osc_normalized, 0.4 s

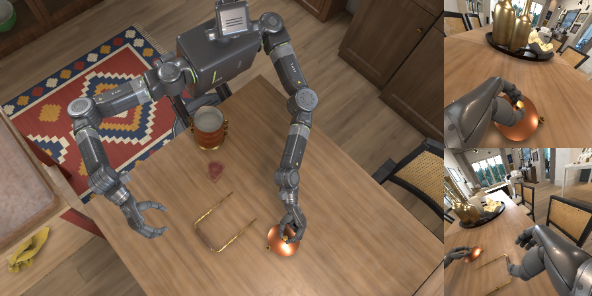R 501 -500 230, 39 69 -62, 87 -49 0, 47, tips 15 15 124, 21 77 125, 4 78 125, -13 78 122, -28 80 110. L 752 -160 42, 33 -71 -63, -91 -41 -1, 14, tips 15 -32 124, 24 -60 125, 6 -62 125, -10 -41 59, -21 -40 53. Base. Camera 789 -466 1331, -33 21 -92, 54 84 0

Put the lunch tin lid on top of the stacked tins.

[0.000, 0.000, 0.000, 0.000, 0.000, 0.000, 0.01, 0.000, 0.000, 0.000, 0.000, 0.000, 0.000, 0.000, 0.000, 0.000, 0.000, 0.000, 0.000, 0.000, 0.000, 0.000, -0.011, -0.002, 0.070, 0.002, 0.002, -0.014, 1.00, 0.000, 0.027, 0.009, 0.000, -0.008, 0.001, 0.002, -0.009, 0.006, 0.001, -0.004, -0.009, -0.003, -0.007, -0.010, 0.000, 0.000, 0.000]
